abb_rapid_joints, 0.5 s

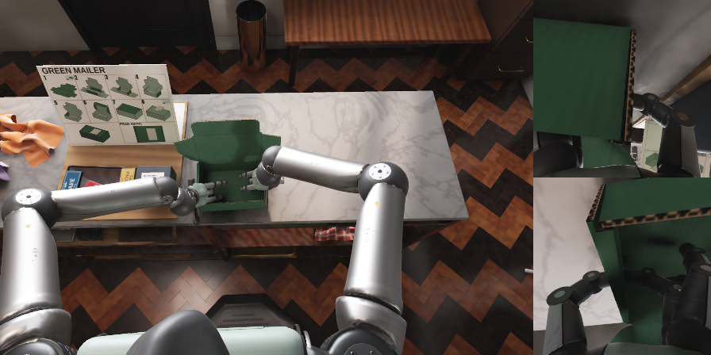R joints 82 25 -114 87 -52 -18 60, 594 -118 890, 27 5 -96, 0 100 5, 4, tips 0 -14 129, 23 78 145, 0 8 130, -23 83 143. L joints 76 30 -112 98 -44 -42 58, 577 108 882, 50 -5 -87, 0 100 -5, 4, tips 0 12 129, 23 -78 144, 0 -10 130, -23 -87 141. Torso joints 866. Base. Camera 156 -100 1940, 40 -2 -92, -4 -100 1
T_ROB_R: MoveAbsJ [82.1,25.1,-113.5,86.9,-52.2,-18.5,59.8], vmax, fine, tool0;
T_ROB_R: g_MoveTo 3.9;
T_ROB_R: Set_thumb [0.0,-13.8,128.6];
T_ROB_R: Set_index [23.0,77.9,144.7];
T_ROB_R: Set_middle [0.0,7.8,130.3];
T_ROB_R: Set_ring [-23.0,82.6,143.4];
T_ROB_L: MoveAbsJ [75.5,29.6,-112.1,98.0,-43.6,-41.9,58.2], vmax, fine, tool0;
T_ROB_L: g_MoveTo 3.7;
T_ROB_L: Set_thumb [0.0,11.9,128.5];
T_ROB_L: Set_index [23.0,-78.2,144.4];
T_ROB_L: Set_middle [0.0,-9.5,130.3];
T_ROB_L: Set_ring [-23.0,-86.9,141.4];
Set_torso [866.0];
Set_base [0.0,0.0,0.0];

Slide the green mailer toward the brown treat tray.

T_ROB_R: MoveAbsJ [80.9,24.8,-113.8,85.7,-51.1,-18.8,59.1], vmax, fine, tool0;
T_ROB_R: g_MoveTo 2.9;
T_ROB_R: Set_thumb [0.0,-14.8,128.6];
T_ROB_R: Set_index [23.0,78.0,144.7];
T_ROB_R: Set_middle [0.0,7.9,130.3];
T_ROB_R: Set_ring [-23.0,82.2,143.6];
T_ROB_L: MoveAbsJ [74.5,29.3,-112.8,96.7,-41.6,-42.1,56.7], vmax, fine, tool0;
T_ROB_L: g_MoveTo 2.7;
T_ROB_L: Set_thumb [0.0,12.9,128.5];
T_ROB_L: Set_ring [-23.0,-87.9,140.9];
